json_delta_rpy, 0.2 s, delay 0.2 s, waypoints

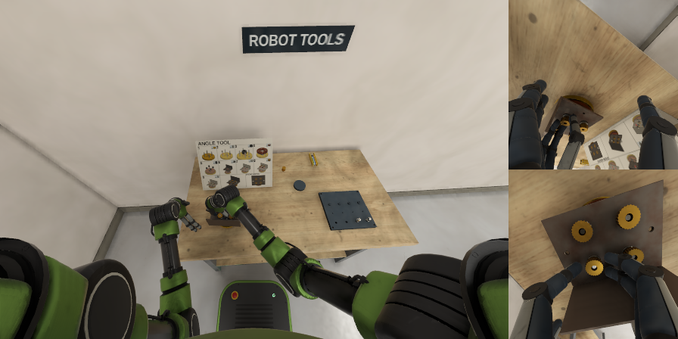R 458 175 74, 0 0 -100, -23 -97 0, 32, tips 0 -25 145, 12 24 147, -12 24 147. L 447 306 97, 13 -22 -97, 86 50 0, 126, tips 0 75 145, 12 -74 147, -12 -74 147. Base. Head 0 52. Camera 108 2 887, 62 0 -78, 0 -100 0

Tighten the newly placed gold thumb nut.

{"right": {"position": {"x": -1.0, "y": 0.8, "z": -0.8}, "rotation": {"roll": 0.4, "pitch": 0.1, "yaw": 30.9}, "thumb": {"thumb_x": 0.0, "thumb_y": -0.1, "thumb_z": 0.0}, "index": {"index_x": 0.0, "index_y": 0.1, "index_z": -0.1}, "middle": {"middle_x": 0.0, "middle_y": 0.5, "middle_z": -0.1}}, "left": {"position": {"x": 0.0, "y": -0.7, "z": 0.3}, "rotation": {"roll": -0.4, "pitch": 0.1, "yaw": 0.1}}, "base": {"forward": 0.0, "left": -0.1, "turn_left": 0.0}, "head": {"pan": -0.9, "tilt": -0.2}}
